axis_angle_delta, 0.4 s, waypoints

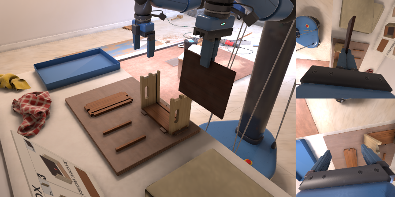R 598 -201 221, 0 0 -100, -1 100 0, 94. L 651 198 336, 9 1 -100, 100 0 9, 5. Base. Camera 1120 594 617, -47 -68 -56, -82 57 -1

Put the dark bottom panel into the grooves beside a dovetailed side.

right position: 0.0 0.0 0.0
left position: -2.4 -16.0 -0.8; rotation: 0.05 1.00 -0.03 3.6; gripper: 0.0
base: 0.0 0.0 0.0
